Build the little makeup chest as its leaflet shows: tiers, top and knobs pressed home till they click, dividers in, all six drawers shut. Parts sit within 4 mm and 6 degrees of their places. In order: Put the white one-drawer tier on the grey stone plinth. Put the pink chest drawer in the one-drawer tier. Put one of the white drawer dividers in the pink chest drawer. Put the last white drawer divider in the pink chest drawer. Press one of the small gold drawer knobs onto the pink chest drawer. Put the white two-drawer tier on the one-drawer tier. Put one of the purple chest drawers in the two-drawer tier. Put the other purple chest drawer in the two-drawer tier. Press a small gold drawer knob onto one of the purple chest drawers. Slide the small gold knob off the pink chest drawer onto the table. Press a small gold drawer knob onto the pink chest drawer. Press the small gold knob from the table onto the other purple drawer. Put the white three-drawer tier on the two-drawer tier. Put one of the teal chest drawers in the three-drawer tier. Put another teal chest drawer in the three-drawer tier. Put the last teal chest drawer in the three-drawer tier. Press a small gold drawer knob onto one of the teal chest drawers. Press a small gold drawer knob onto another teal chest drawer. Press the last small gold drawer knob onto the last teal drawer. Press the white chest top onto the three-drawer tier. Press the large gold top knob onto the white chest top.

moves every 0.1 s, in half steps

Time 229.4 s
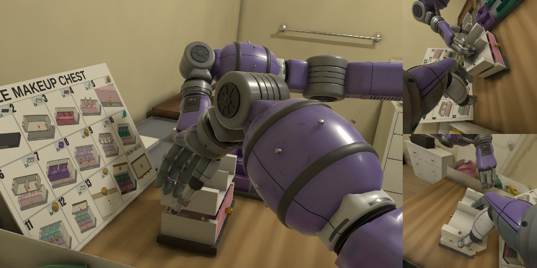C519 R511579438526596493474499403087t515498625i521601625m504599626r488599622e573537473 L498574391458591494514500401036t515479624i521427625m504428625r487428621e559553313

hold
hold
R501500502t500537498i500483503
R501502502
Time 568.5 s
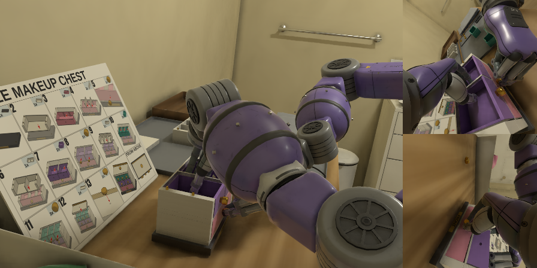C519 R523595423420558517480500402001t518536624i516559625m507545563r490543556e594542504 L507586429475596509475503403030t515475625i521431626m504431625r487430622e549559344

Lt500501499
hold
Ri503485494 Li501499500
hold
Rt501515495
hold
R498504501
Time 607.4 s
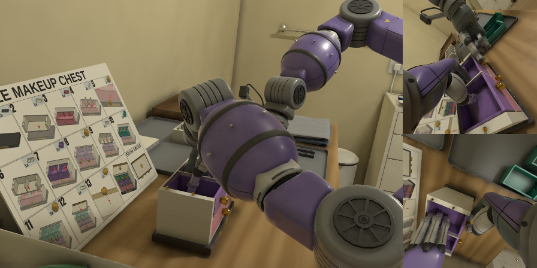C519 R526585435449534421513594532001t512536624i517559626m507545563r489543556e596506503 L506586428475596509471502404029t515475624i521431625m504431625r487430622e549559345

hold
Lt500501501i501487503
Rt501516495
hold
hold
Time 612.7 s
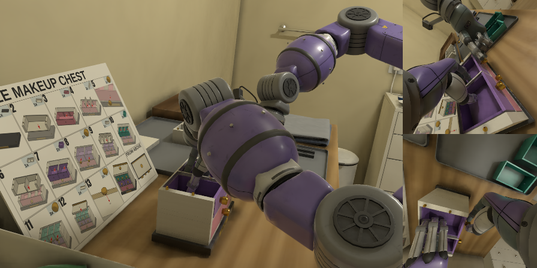C519 R527586435451536421529593524000t510536624i516558625m507544567r490542560e597511506 L506586429475596509471502404030t515476624i521430625m504431625r487430622e549559345

hold
Lt500500499
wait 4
Li501490502
R495500503
hold
R495502503 Lt500500501
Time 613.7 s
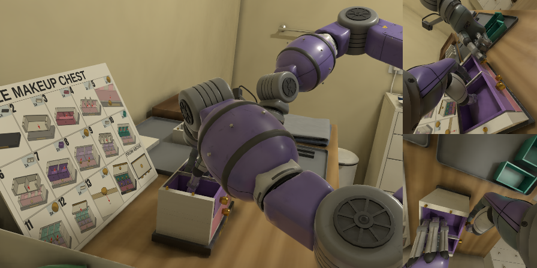C519 R527585435451536421529593524000t510536624i516558625m507544567r490542560e597511506 L506586429475596510471502404030t515476624i521431625m504431625r487430622e549559345

hold
hold
R496502501
R495502503
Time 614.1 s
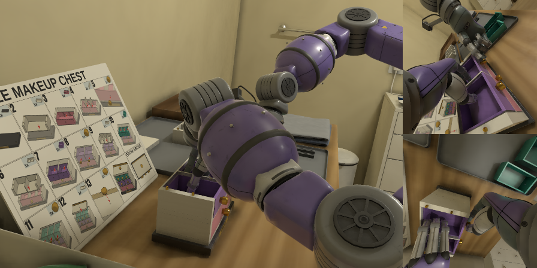C519 R526585435451536421529593524000t510536624i516558625m507544567r490542560e597512506 L506586429475596510471502404030t515476625i521431625m504431625r487430622e549559345

hold
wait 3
Lt500500499i500490502
hold
hold
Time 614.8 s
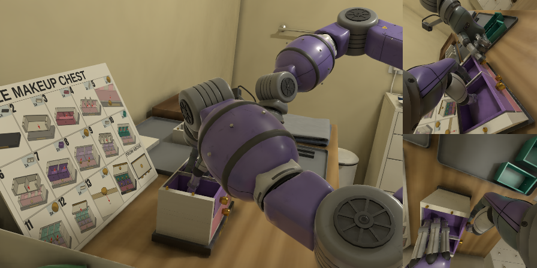C519 R526585436451536421529593524000t510536624i516557625m507544567r490542560e597512506 L506586429475596510471502404030t515476624i521431626m504431625r487430622e549559345

Li501489502
Lt500500501
hold
R496502501
hold
R496500501
R493500503 Li502489501
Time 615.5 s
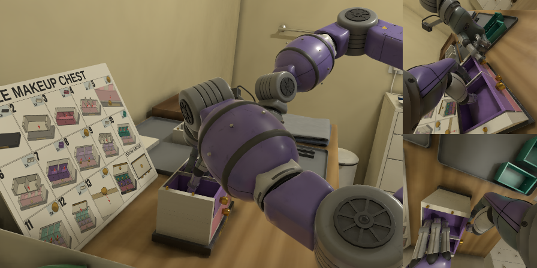C519 R526585436451536421529592524000t510536624i516558625m507544567r490542560e596512505 L506586429475596510471502404030t515476625i521431626m504431625r487430622e549559345

hold
R493502503
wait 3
Rt504508498 Lt500500499
hold
hold
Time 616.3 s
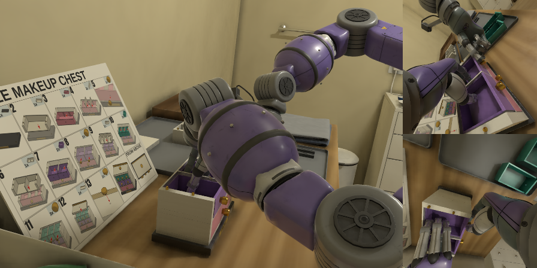C519 R525585436451536421529593524000t510536624i516557625m507544567r490542560e596512505 L506586429475596509471502404030t515475624i521431625m504431625r487430622e549559345

hold
Rt503506498i500496499 Lt500500501
Rt501502500i500499500
Rt500499500i500501500 Li501490502
Rt500498500i500501500
Rt500498500i500502500
Rt501497500i500502500
Rt501494500i499506500m500500501r500500501 Lt500500499
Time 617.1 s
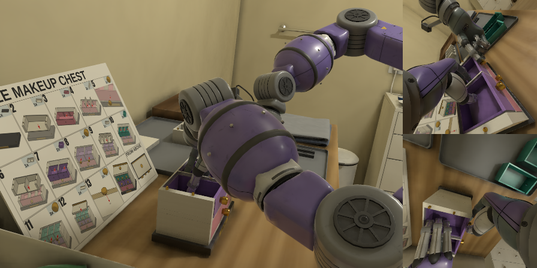C519 R525585436451536421529593524004t510533624i516560625m507544567r490542560e596512505 L506586429475596510471502404030t515475625i521431625m504431625r487430622e549559345

Rt503492500i499510499m500500502r500499503
Rt504492501i499509500r500499505
Rt506493501i500503500m499500502
Rt507494501m499500502r500500503
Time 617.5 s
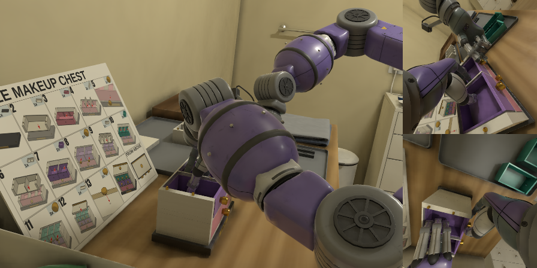C519 R525586436451536421529592525014t511527624i515569625m506544570r490541564e596512505 L506586429475596510471502404030t515475624i521431625m504431625r487430622e549559345

Rm500500502
Rt507495501m500500502
Rt507495501m500500502
Rt507495501m500500502
Rt508495501m500500502
Rm500500502
hold
Rt508496501
hold
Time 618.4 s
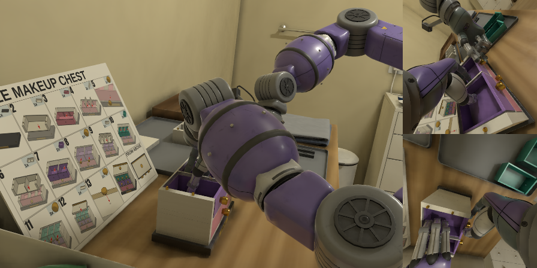C519 R526586436451536421529592525015t514525624i516568625m506543574r490541565e596512505 L506586429475596510471502404030t515475624i521431626m504431625r487430622e549559345

R498498501t509496501
R502500500
R509504498t504500500 Li501490501
R509502496t500502499
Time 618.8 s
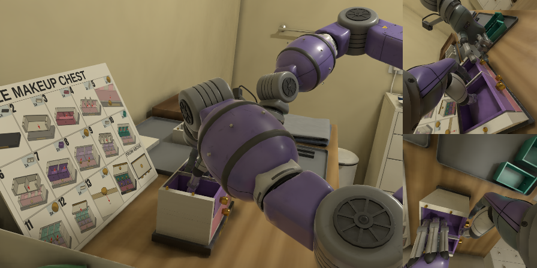C519 R527585435451536421529593524020t522521625i516568625m506543574r490541565e597512506 L506586429475596510471502404030t515475624i521431625m504431625r487430622e549559345

R509500496t498504499
R507498496t497504499
R505494495t495503500 Lt500500501i501490502
R502492492t495502500e499484494
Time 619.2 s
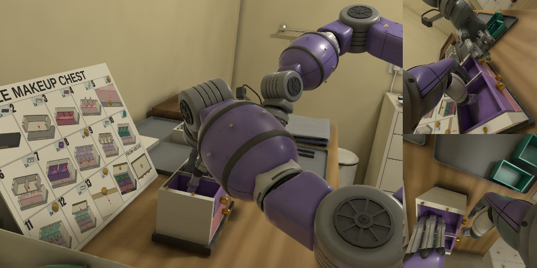C519 R529584434451536421529593524016t518525624i516568625m506543574r490541565e597510506 L506586429475596510471502404030t515476624i521430625m504431625r487430622e549559345

R500492492 Le500500500
R497490493
R497492497
R497494497
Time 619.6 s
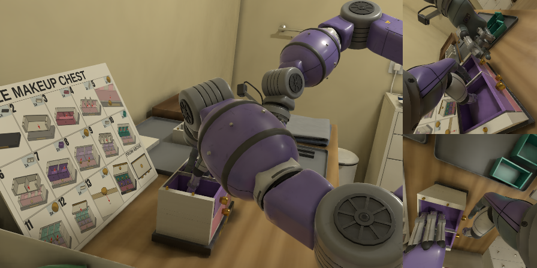C519 R529582433451536421529592524015t516526624i516568625m506543574r490541565e597508505 L506586429475596509471502404030t515475625i521431625m504431625r487430622e548558345

R495492497
R495492497 Lt500501499
hold
hold
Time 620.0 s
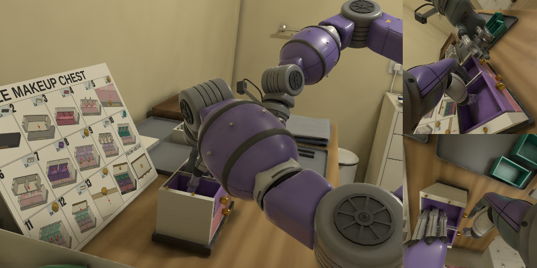C519 R528581432451536421529593524015t516526624i516568625m506543574r490541565e597507504 L506586429475596510471502404031t515476624i521431625m504431625r487430622e548558345

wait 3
R496502501
R494502501
R492502500 L498524500
R491502502
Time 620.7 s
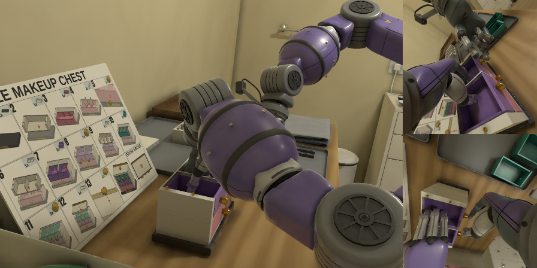C519 R527581432451536421529593524015t516526624i516568625m506543574r490541565e596507504 L506586429475596510471502404031t515476624i521431625m504431625r487430622e548558345

R493502503
R493502503 L500526500
R491502502 Li502490502
R491502502i499500500
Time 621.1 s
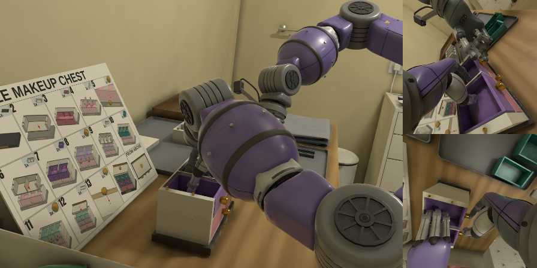C519 R526581432451536421529592524015t516526624i515568625m506543574r490541565e596508504 L506586429475596510471502404031t515476624i521431625m504431625r487430622e549558345

R491502504
R491502504i500499500 L498528500
hold
hold
R489502504 L500528498
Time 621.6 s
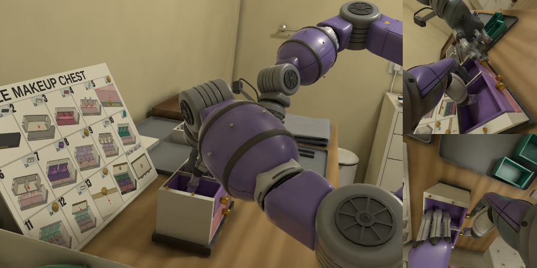C519 R526581432451537421529592524015t515525624i515568625m506543574r490541565e596508504 L506586429475596510471502404030t515476624i521431625m504431625r487430622e549558345

R489500504
R487500505 L500528500
R485500505i501498500
R485500505
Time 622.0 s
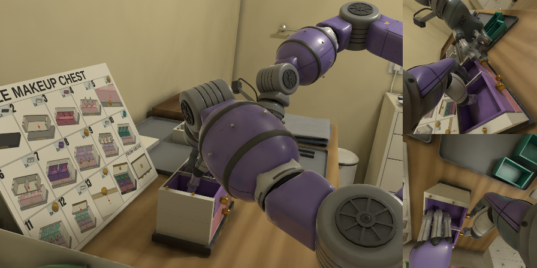C519 R526581432451537421530592525016t515525624i514569625m506543574r490541565e596509504 L506586429475596510471502404030t515476624i521431625m504431625r487430622e549559345

R484500507
Ri501496500
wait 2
Ri502495500
hold
R482500506 L500526498
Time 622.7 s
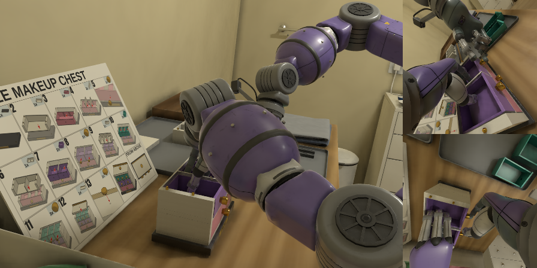C519 R526581432452537421531592524016t515525624i514569626m506543574r490541565e596509504 L506586429475596510471502404030t515476624i521431625m504431625r487430622e549559345

R480500506i502495499
R478500507i502494499 Li503490502
R476500507 L502526500
R475500509i503493499 Li503490502
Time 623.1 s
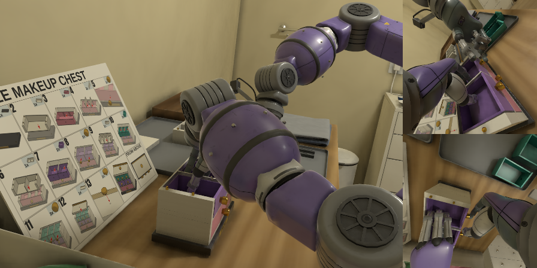C519 R526581432452537420531592524016t515525624i514570626m506543574r490541565e595509504 L506586428475596510471502404031t515476624i521430626m504431625r487430622e549559344

R473500508 L502528500t500499501
Ri503492498
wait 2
Ri503491498
Li503491501
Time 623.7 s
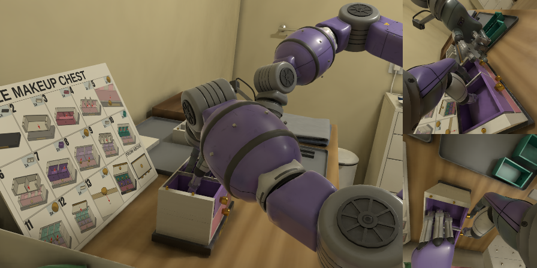C519 R526581432453538420532592525016t515525624i514570625m506544574r490541565e595509503 L506586428475596510471502404030t515475625i521430626m504431625r487430622e549559344

R473500510
R471500512i503490499 L502528499
R476498507 Li504494501
R474498506
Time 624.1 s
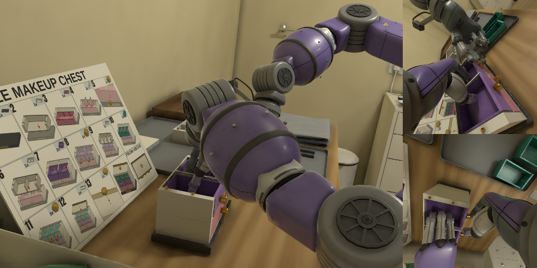C519 R525581433452538421531592525016t515525624i514569625m506543574r490541565e595510504 L506586429475596510471502404031t515475625i521428626m504431625r487430622e549559344

Li504495501
R472498506i504489498 Li504496501
Li503497501
L500528498i503498501
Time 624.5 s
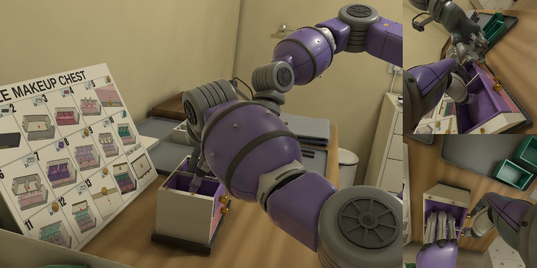C519 R525581433453538421532592525016t515525624i514569625m506543574r490541565e595510503 L507586429475596510471503404031t515475625i522427626m504431625r487430622e549559344

Ri504489498
Ri504488498 Li502499501
hold
R472498506 Li502499501
R470498505 L501528496i502500500
R468498505i504487498
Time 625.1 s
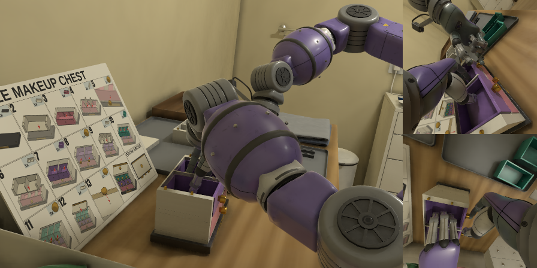C519 R523581434452538421531592525015t515525624i515569625m506543574r490541565e595510503 L507586429475596510471503404030t515475625i521429626m504431625r487430622e549559344

R475498502
Li502499501
hold
hold
R482496500 Lt501501499
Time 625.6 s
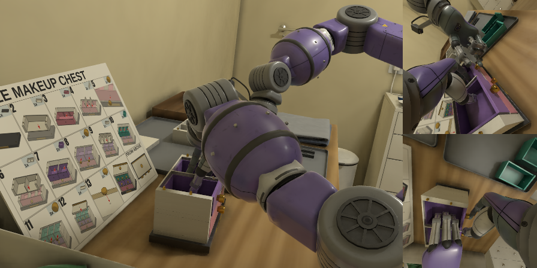C519 R523581434452538421531592525015t515525624i515568626m506543574r490541565e594510503 L507586429475596510471502404030t514475625i521430625m504431625r487430622e549559344

R484496500
R486496499
R486496499i503489497 L497528495i502499501
R488496499 Lt500500501
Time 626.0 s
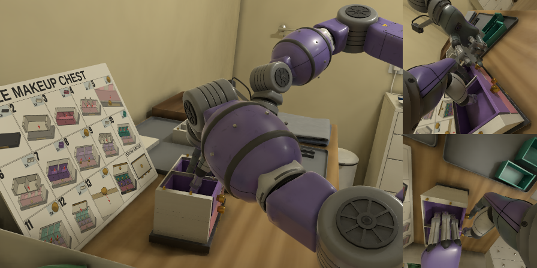C519 R523581434452538421531592525015t515525624i516567625m506543574r490541565e595510503 L507586429475596510471503404030t515476624i521431625m504431625r487430622e549559344

R490496500
R492496498 L496528493i502499501
R492496498i502491498
R494496499
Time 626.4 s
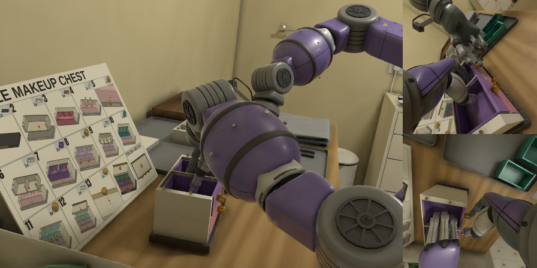C519 R523581434451537421530592525014t515526624i517566625m506543574r490541565e595510504 L507586429475596510471503404030t515476625i522430626m504431625r487430622e549559344

R496498499i501492498 L497528495
R496498499i501493498
R498498500i500495499 L495528495
R500500500i500499500 Lt500500499
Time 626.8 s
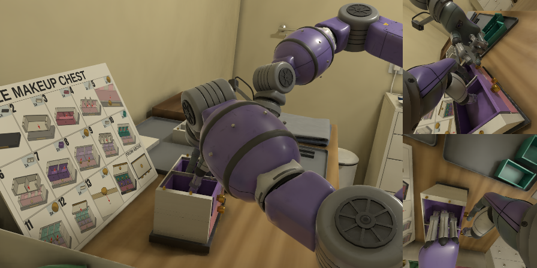C519 R524580433451536421529593524011t515526624i518559624m506543574r490541565e595509504 L507586429476596510471503404030t515476625i522430626m504431625r487430622e549559344

R502504500i498504501 Li501500500
Ri498507501
Ri498507501 Li500500501
Ri499505501 Lt500500501i500500501
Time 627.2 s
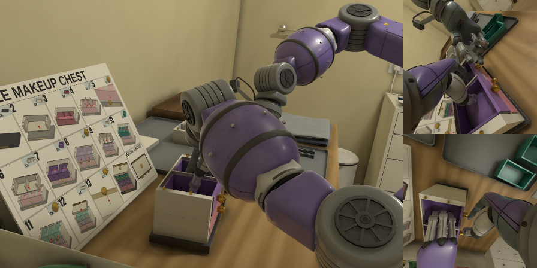C519 R524580433451536421529593524014t516526624i516566625m506544574r490541565e596509504 L507586429476596510471503404030t515476624i522430625m504431625r487430622e549559344

hold
hold
Li500500501
R496502499
hold
hold
Lt500500499i499500500
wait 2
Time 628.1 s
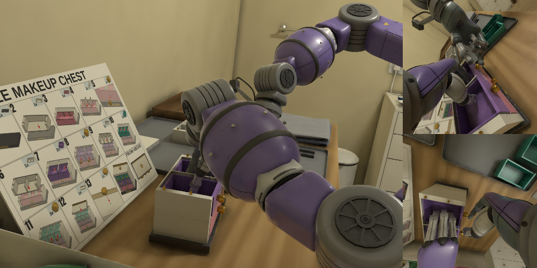C519 R524580433451536421529593524014t516526624i515567625m506544574r490541565e596509504 L507586429476596510470503405030t515476624i520431625m504431625r487430622e549559344

R498504501501498502500
R501508502501496506500 Li501500500
R503512503502494509500
R505514505502492511500
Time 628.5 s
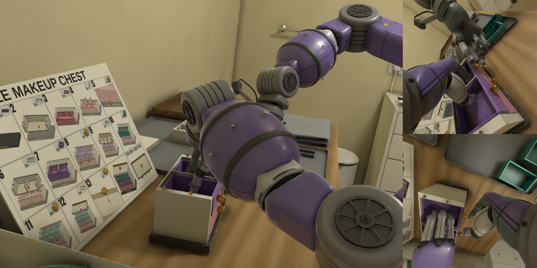C519 R525582434452535420523594527014t516526624i515567625m506544574r490541565e596510505 L507586429476596510470503405030t515476624i521430625m504431625r487430622e549559344

R505514505501492513500 Lt500500501i500501501
R505516505501492513500
R503516505504492511500
R501516506504492511500
